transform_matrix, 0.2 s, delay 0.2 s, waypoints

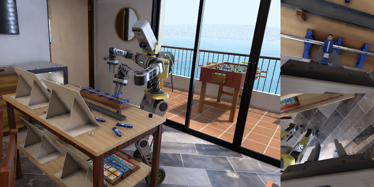R 299 -330 188, 0 0 -100, 51 -86 0, 46. L 368 161 109, 26 15 -96, 51 -86 0, 27. Base. Camera 782 1778 610, -34 -90 -29, -94 34 5
right matrix: 0.860 0.510 0.001 0.299 0.510 -0.860 -0.002 -0.330 0.000 0.002 -1.000 0.188; gripper: 0.046
left matrix: 0.824 0.506 0.256 0.368 0.483 -0.863 0.149 0.161 0.296 0.001 -0.955 0.109; gripper: 0.027
base: 0.000 0.000 0.000

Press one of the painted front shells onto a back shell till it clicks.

right matrix: 0.860 0.509 0.010 0.300 0.509 -0.861 0.003 -0.330 0.010 0.003 -1.000 0.189
left matrix: 0.821 0.512 0.254 0.386 0.489 -0.859 0.150 0.132 0.295 0.001 -0.955 0.095; gripper: 0.000
